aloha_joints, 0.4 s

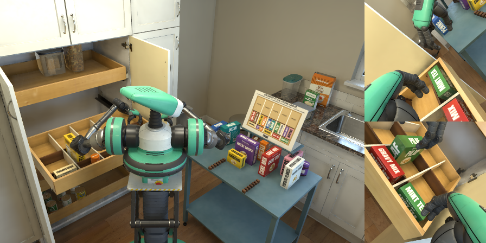R joints 49 38 -46 113 60 -76 -4, 462 -52 1090, 11 -4 -99, 52 85 2, 57, tips 15 11 124, 24 83 126, 6 83 125, -10 40 66, -22 39 60. L joints 34 49 -21 127 64 -85 -3, 424 159 1131, 11 6 -99, -65 76 -3, 61, tips 15 -9 125, 23 -85 126, 7 -85 126, -10 -40 66, -21 -39 59. Torso joints 380. Base. Camera -1276 -62 2153, 86 -5 -50, -3 -100 4
[0.590, 0.853, -0.370, 2.215, 1.124, -1.479, -0.056, 0.64, 0.015, -0.009, 0.125, 0.023, -0.085, 0.126, 0.007, -0.085, 0.126, -0.010, -0.040, 0.066, -0.021, -0.039, 0.059, 0.862, 0.655, -0.801, 1.979, 1.039, -1.328, -0.071, 0.60, 0.015, 0.011, 0.124, 0.024, 0.083, 0.126, 0.006, 0.083, 0.125, -0.010, 0.040, 0.066, -0.022, 0.039, 0.060, 0.380, 0.000, 0.000, 0.000]

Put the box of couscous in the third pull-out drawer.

[0.654, 0.775, -0.451, 2.194, 0.912, -1.553, 0.259, 0.64, 0.015, -0.009, 0.125, 0.024, -0.085, 0.126, 0.007, -0.086, 0.126, -0.010, -0.040, 0.066, -0.021, -0.039, 0.060, 0.769, 0.966, -0.596, 2.155, 1.403, -1.331, -0.426, 0.60, 0.015, 0.010, 0.124, 0.024, 0.083, 0.126, 0.006, 0.083, 0.125, -0.010, 0.040, 0.066, -0.021, 0.039, 0.059, 0.380, 0.000, 0.000, 0.000]
